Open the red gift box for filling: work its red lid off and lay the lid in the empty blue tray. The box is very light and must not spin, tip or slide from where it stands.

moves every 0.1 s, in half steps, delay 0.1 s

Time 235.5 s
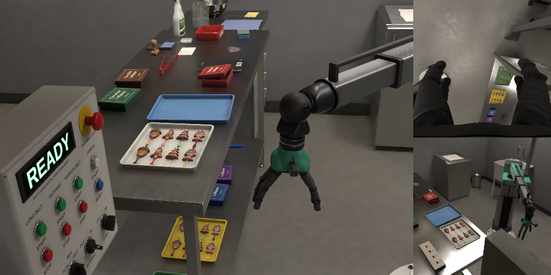C527 R539684517492599492400492501126t518426647i518574647m482574647r482426647e564623537

hold
R499500506
R497500516500502500500
R494500537500504500500
R490500559499508502500
R488498583496510505500
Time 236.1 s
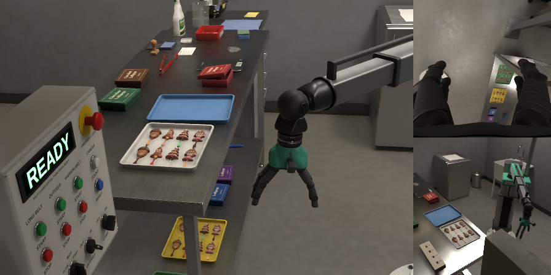C527 R538684525491599492400492504126t518426647i518574647m482574647r482426647e564623544

R483496602494514508500
R481496615492516512500
R481492619491518515500
R483490620490520517500
R482488622489522519500
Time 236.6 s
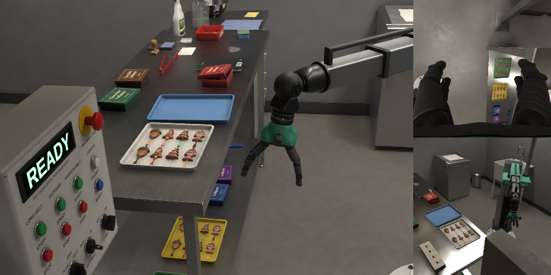C527 R533682556478597486404481521126t518426647i518574647m482574647r482426647e568623576

R481486621488522521500
R481484619490520522500
R482482618491522520500
R482480618489522519500
R481478619488522521500
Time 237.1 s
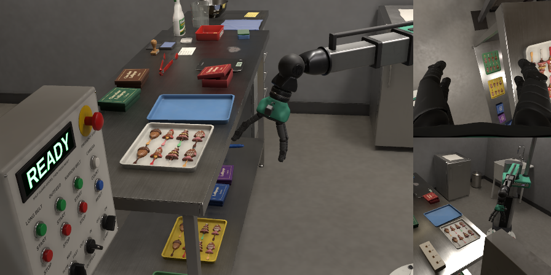C527 R528678585459590483414469541126t518426647i518574647m482574647r482426647e576623601

R481476619488524521500
R482476618487524518500
R482476618487524518500
R482478618486526516500
R481482619486526511500
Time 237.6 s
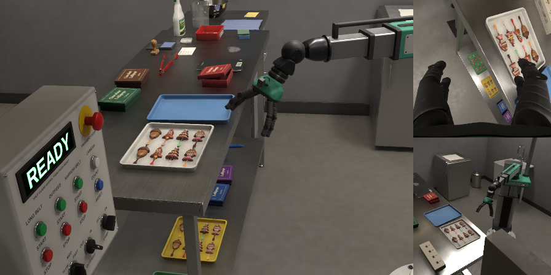C527 R522671622439578484434462565126t518426647i518574647m482574647r482426647e584623636

R480488619486524507500
R480492619488524503500
R479496620488524501500
R479496620487524500500
R481496621487524500500
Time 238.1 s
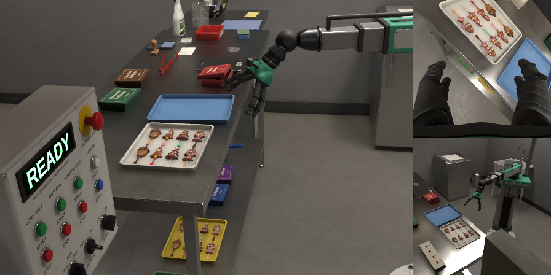C527 R516669655434574488452471583126t518426647i518574647m482574647r482426647e582623662

R481496619487524500500
R480496619487524500500
R479496620487522500500
R479496620488522501500
R480494619488522503500
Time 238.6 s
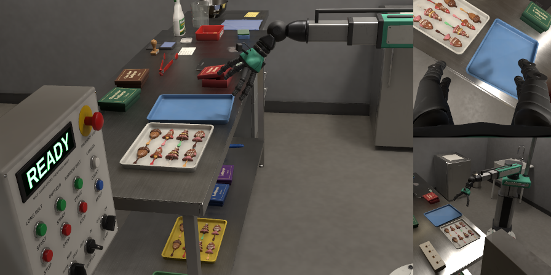C527 R512668686431572492469481593126t518426647i518574647m482574647r482426647e579623683

R480494619488522503500
R479494620488522503500
R479494620488520503500
R481494621488520503500
R481494621487520505500
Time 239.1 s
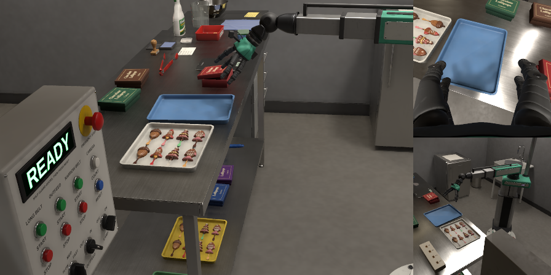C527 R506666719428570497489493599126t518426647i518574647m482574647r482426647e574623709

R479492620487518505500
R479494620487518505500
R480494619489518504500
R480494619491516505500
R481494619492516503500
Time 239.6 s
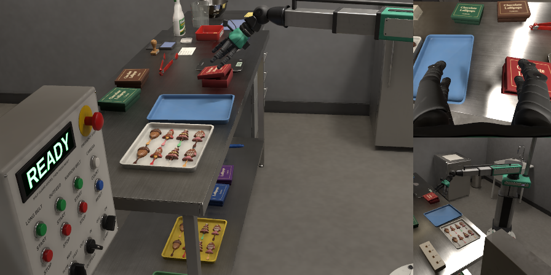C527 R500664752426567501506505600126t518426647i518574647m482574647r482426647e569623737

R480496619494516504500
R481496617496514503500
R482498604497510501500
R485498584497508501500
R490498559500506500500
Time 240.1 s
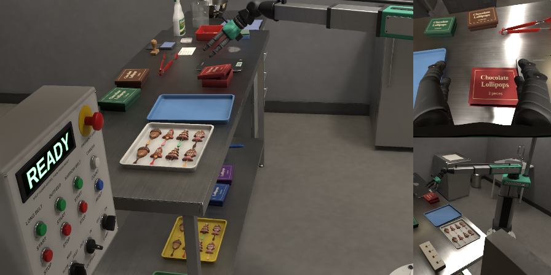C527 R495663784425565506518511598126t518426647i518574647m482574647r482426647e563623763

R494500537
R497500521500502500500
hold
hold
hold
R500500500
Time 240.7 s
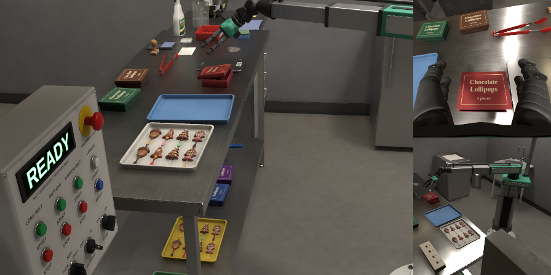C527 R494663791425565508520511597126t518426647i518574647m482574647r482426647e561623771

hold
Rt500495497i500506497m500506497r500494497
Rt500485491i500516492m500516492r500484492
Rt500477485i500524486m500524486r500476486
Rt500478484i500523485m500523485r500477485
Ri500515489m500515489r500485489
Ri500507494m500507494r500493494
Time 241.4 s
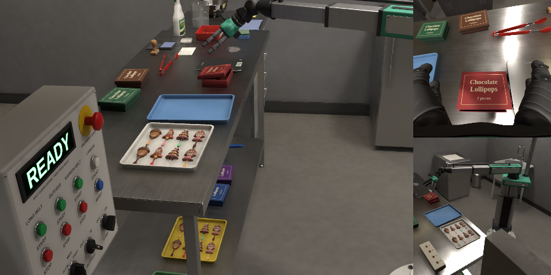C527 R494663791425565508520511597126t518404633i518596635m482596635r482404635e561623771

Rt500499498
hold
hold
R500510500e500510500
R500526500e500528500
